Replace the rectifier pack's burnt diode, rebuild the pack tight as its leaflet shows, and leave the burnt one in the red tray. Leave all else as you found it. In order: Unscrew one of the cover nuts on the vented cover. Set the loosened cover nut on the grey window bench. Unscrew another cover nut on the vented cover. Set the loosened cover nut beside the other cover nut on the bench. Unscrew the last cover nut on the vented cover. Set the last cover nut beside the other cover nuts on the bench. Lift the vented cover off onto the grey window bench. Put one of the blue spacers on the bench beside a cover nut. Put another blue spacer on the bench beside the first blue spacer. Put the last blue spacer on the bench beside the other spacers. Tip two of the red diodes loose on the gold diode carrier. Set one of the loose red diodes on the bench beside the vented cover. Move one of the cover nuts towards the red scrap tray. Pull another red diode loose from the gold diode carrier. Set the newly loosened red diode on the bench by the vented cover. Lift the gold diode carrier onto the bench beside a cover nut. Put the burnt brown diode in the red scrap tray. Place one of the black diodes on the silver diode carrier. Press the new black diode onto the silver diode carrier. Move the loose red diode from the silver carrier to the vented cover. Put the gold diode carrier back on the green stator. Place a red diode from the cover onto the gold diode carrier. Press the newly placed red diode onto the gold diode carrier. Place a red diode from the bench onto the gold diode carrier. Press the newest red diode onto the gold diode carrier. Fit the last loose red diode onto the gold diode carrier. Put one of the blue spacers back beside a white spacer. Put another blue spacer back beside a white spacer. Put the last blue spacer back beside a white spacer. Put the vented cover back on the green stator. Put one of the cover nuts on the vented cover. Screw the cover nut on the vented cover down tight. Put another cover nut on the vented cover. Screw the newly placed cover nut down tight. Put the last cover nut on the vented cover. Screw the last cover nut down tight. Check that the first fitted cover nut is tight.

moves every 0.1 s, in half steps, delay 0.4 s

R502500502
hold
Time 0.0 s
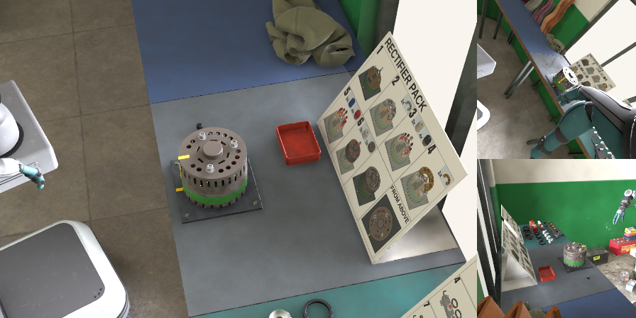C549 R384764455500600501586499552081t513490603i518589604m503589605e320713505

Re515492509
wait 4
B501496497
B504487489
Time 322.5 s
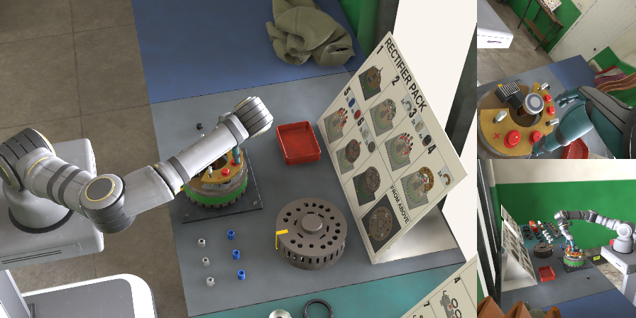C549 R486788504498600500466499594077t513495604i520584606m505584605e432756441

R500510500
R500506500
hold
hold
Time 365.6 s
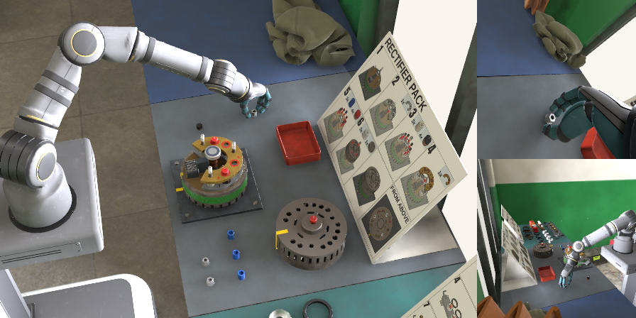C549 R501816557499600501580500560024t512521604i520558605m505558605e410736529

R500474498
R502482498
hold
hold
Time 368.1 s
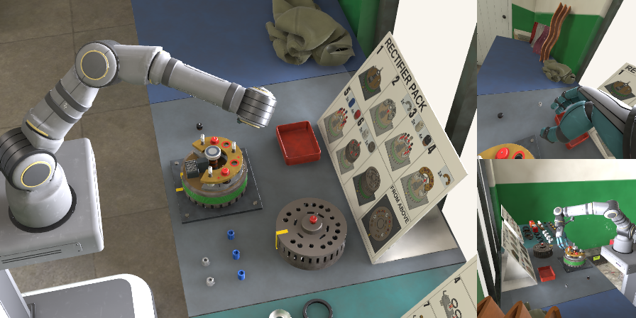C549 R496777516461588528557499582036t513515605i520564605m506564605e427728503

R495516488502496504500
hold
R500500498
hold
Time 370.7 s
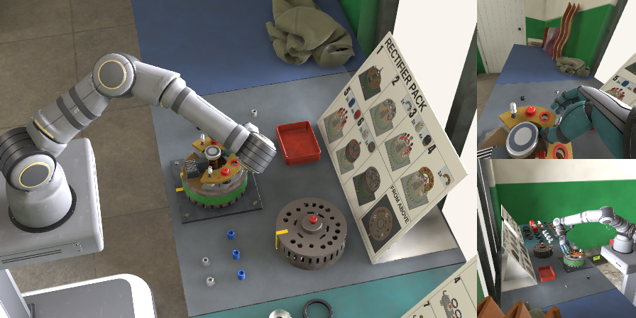C549 R487793509449581529549499587037t513514605i520564605m506564605e433736505

hold
hold
hold
Rt500504501i500495500m500495500
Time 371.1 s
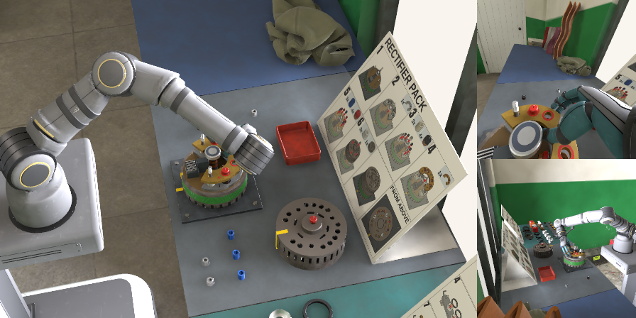C549 R486795510449581529549499587037t513515604i520564605m506564605e432736506

hold
Rt500504500i500495500m500495500
Rt500499500i499501500m500494500
Rt500509498i499495499m500496499
Rt501519495i499491498m499493497
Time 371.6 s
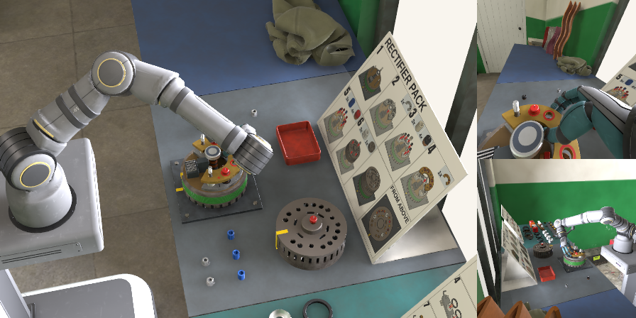C549 R486795510449581529549499587033t513516604i520562605m506562605e432736506

Rt501520495
Ri499491498m500492497
Rt501519495i499489498m500491497
Rt501522494i499488497m500490497
Rt501524493i498487497m500489496
Rm500490496
hold
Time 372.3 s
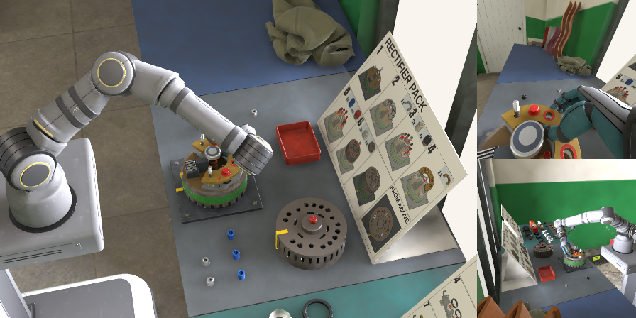C549 R486795510449581529549499587028t513519604i520560605m505558605e432736506

hold
R500496498
R500492498
R500490498
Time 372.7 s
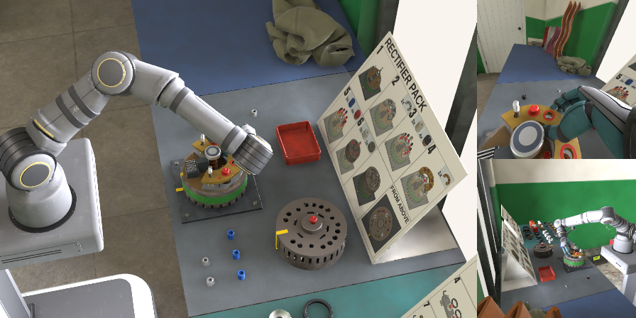C549 R486795510449581529549499587027t513519604i520560605m505558605e432736506

R502490498
R502492500
R502492500
R500492500
hold
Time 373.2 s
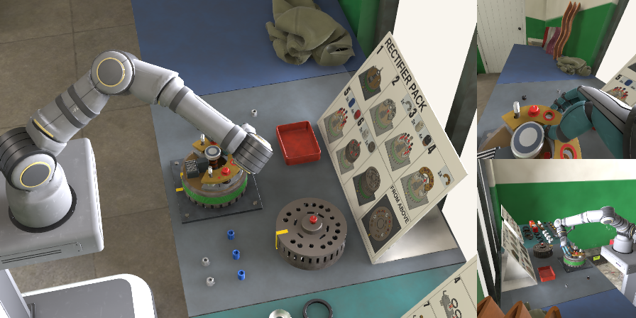C549 R486795510449581529549499587027t513519604i520560605m505557605e432736506

hold
R502498500
hold
hold
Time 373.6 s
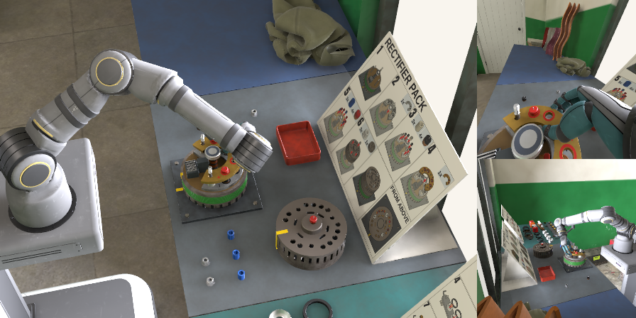C549 R486793510450581529549499587026t513519604i520560605m505556604e431735506

R502496500m500493498
R502494500
R502492500
R502492500
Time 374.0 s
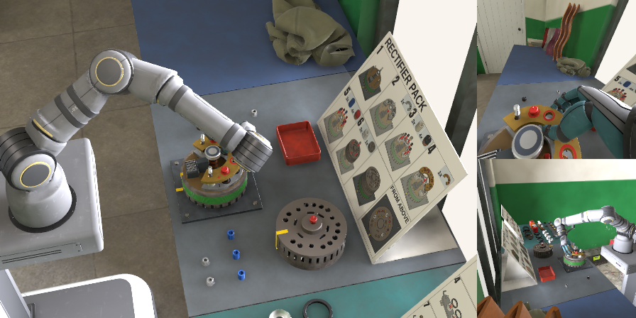C549 R486793510450581530549499587026t513519604i520560605m505556604e431735506

R502492500
Rt500524492
hold
R502496500
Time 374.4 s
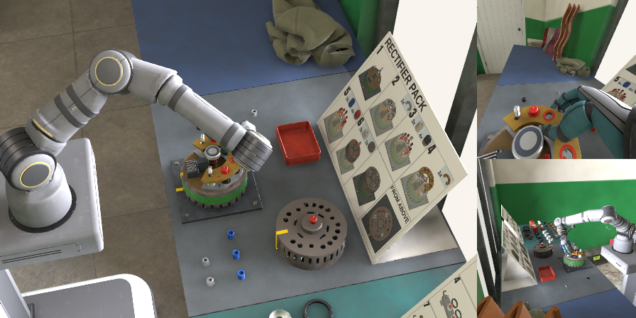C549 R486792510450581530549499587026t513519605i520560605m505555605e431735506

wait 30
Rt499524492m500494497
hold
R502496500
R502494500
R502492500
R504488500
R504486500
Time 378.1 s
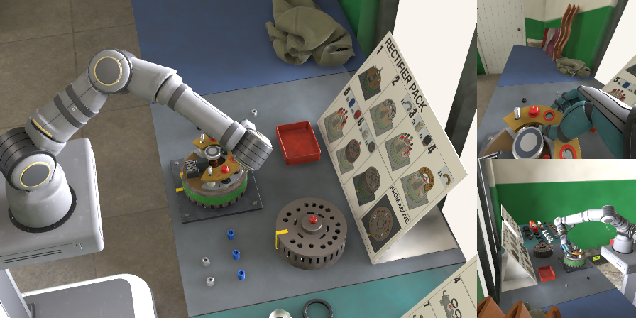C549 R486792510450581530549499587026t513519604i520560605m505555605e431734506

R504484500
R504482500
R502478500
R502474500
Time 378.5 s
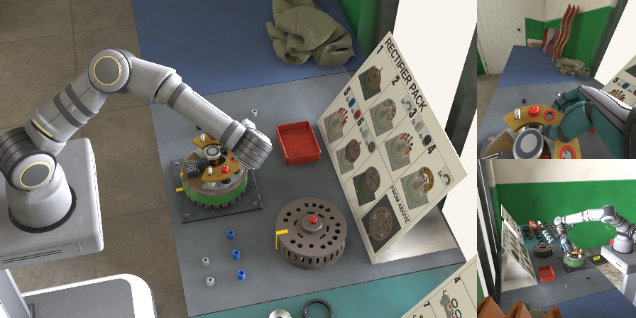C549 R486791510449581530549499587026t512519604i520560605m505555604e431734506

R504470500t503524492m500491496
R504466500
R504464498
R500482496t500490504i502504502m500504502
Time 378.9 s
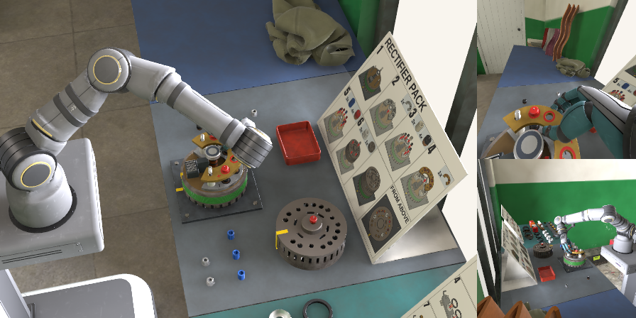C549 R486790510449581529549500587027t511519604i519560605m505557605e430734506

R500488498t499484506
R500486500
R500486500
R500486500i500501500
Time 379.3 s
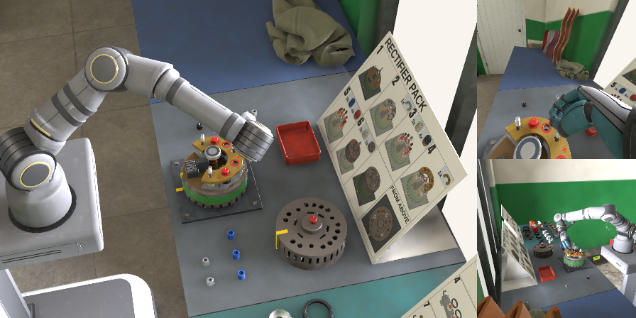C549 R486785510449581529549499587000t514540598i518549603m505548602e430732505

R500486500
R500486500
R500486498
R500486498
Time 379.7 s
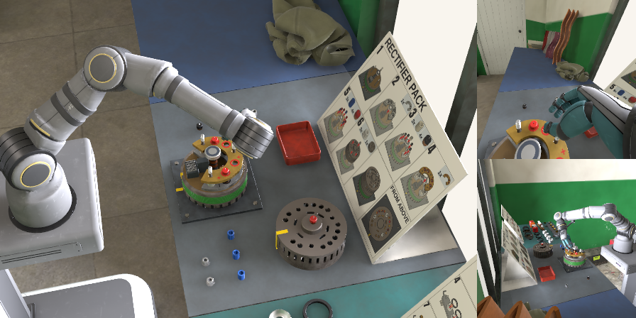C549 R486783510449581529549499587018t513524604i520555605m505555605e429732505

R500488498
R500490498
hold
hold
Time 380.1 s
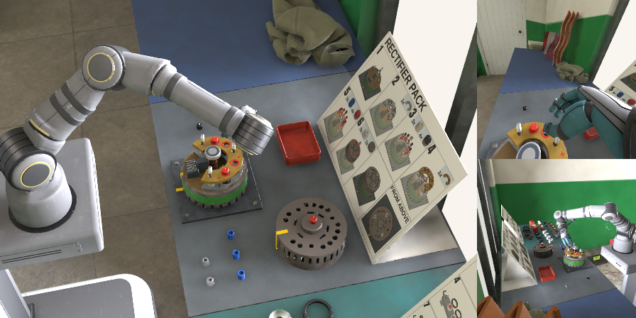C549 R486780510449581529549499587019t513524604i520555605m505556605e429731504

hold
R498498502497500494500
R492498505493500487500t500499500
R485498508488500477500
